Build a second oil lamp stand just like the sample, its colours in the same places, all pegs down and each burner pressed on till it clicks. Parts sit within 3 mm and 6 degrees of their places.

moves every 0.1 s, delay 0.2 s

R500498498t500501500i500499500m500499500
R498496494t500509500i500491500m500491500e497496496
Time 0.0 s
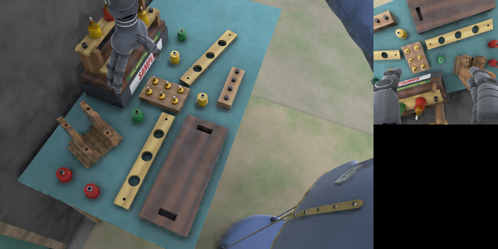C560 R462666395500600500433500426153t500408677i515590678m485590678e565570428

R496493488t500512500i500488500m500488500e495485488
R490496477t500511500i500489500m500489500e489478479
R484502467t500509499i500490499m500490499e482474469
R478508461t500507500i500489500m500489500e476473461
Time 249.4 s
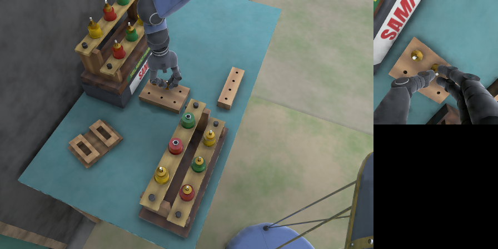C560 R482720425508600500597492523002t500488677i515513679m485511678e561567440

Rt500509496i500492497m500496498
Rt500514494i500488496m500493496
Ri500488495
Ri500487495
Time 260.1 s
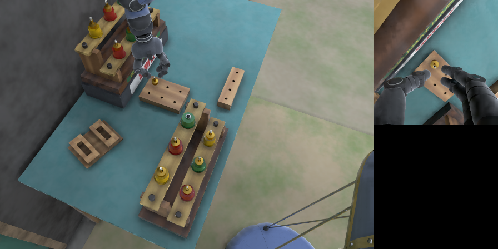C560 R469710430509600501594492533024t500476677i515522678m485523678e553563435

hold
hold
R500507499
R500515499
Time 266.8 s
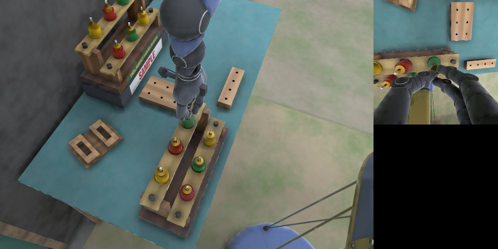C560 R505671362505599509548490587000t500489677i515511679m485502675e553532431

R501505498
R501512498
R500513499
R500509499e499507501
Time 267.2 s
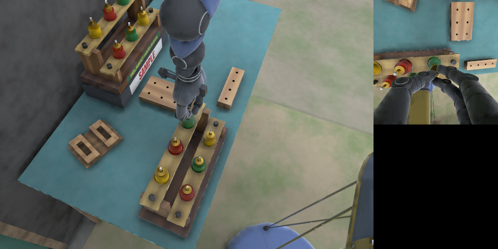C560 R505672362505599509548490587000t500489677i515511679m485502675e553533431

R501507498e499505500
R501506498
R501504498
Ri500486495
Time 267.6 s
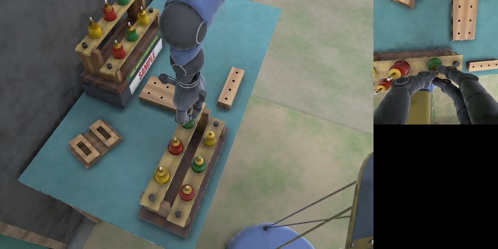C560 R505677362505599509548490587000t500489676i515511679m485502675e551536431

R501498499
R501493499
R501492498
R501493498
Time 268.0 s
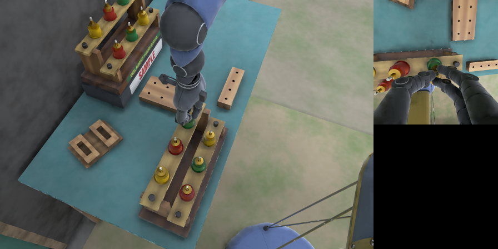C560 R505677362505599509548490587000t500489676i515511679m485502675e551536431

R501495498
hold
hold
hold
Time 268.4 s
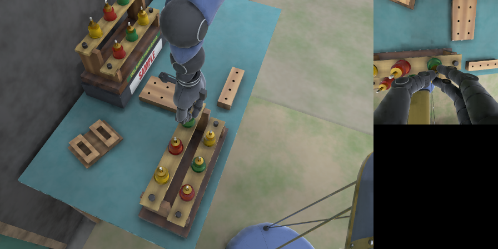C560 R505675362505599509548490587000t500489676i515511679m485502675e552535431

R500501498
R500504498
R501504498
R501502498
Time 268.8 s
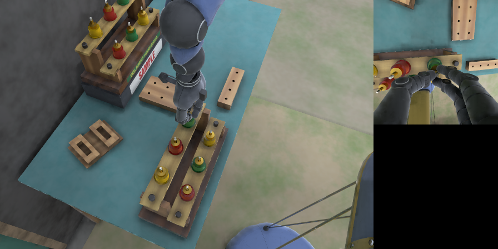C560 R505676362505599509548490587000t500489676i515511679m485502675e552535431

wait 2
Rt500507497i500493497m500499499
Rt500501500i500499500m500499500
Rt500498500i500502500m500502500
Rt500497500i500503500m500503500
Rt500496500i500504500m500504500
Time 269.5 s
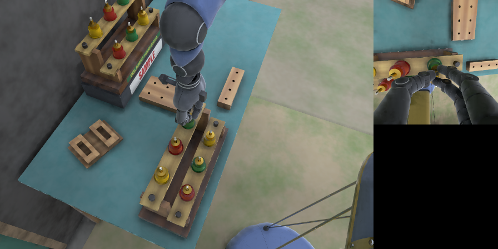C560 R505677362505599509548490587000t500488677i515512679m485502675e551536431

Rt500492500i500508500m500511501
Rt500485500i500517499m500520502
Rt500481500i500520499m500523502
Ri500514499m500520502
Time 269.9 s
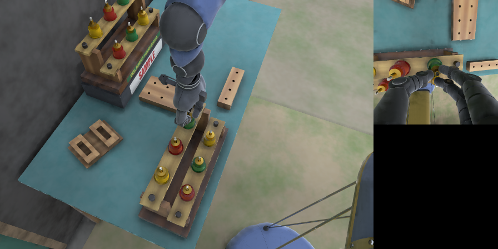C560 R505677362505599509548490587009t500482677i515518679m485509676e551536431

Rt500492500i500506500
hold
Rm500503500
R501494499
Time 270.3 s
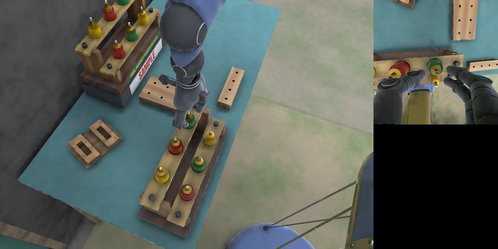C560 R505677362505599509548490587044t500466677i515534678m485531678e551536431

R501487499m500501500
R503478495
R508470490e507480500
R515464484
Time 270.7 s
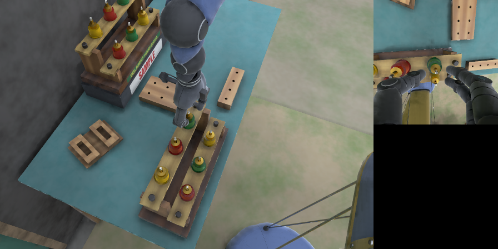C560 R506674362505599509548490587045t500466677i515533678m485533678e552535431

R521462479
R522465478
R519472480
R514484486
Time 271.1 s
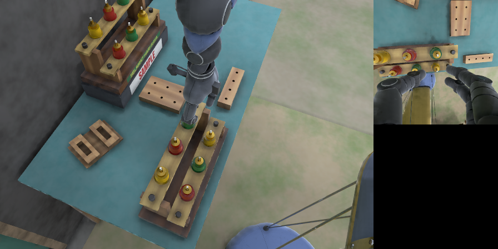C560 R513659355504599509548490587045t500465677i515533678m485533678e555525430

R508494491
R503500495
R501500497
hold
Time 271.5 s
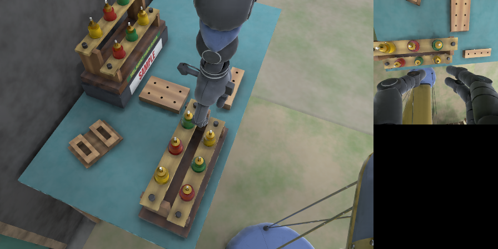C560 R518654350505599509548490587045t500465677i515533678m485533678e555520429

hold
hold
hold
hold
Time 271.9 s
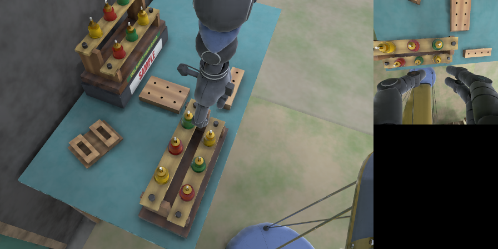C560 R518654350505599509548490587045t500465677i515533678m485533678e555520429

hold
hold
hold
hold
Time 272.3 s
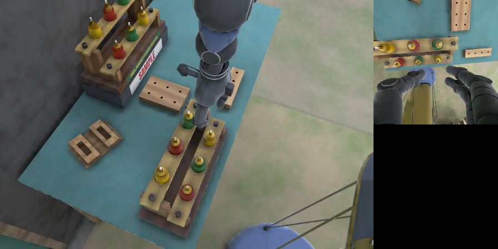C560 R518654350505599509548490587045t500465677i515533678m485533678e555520429

done
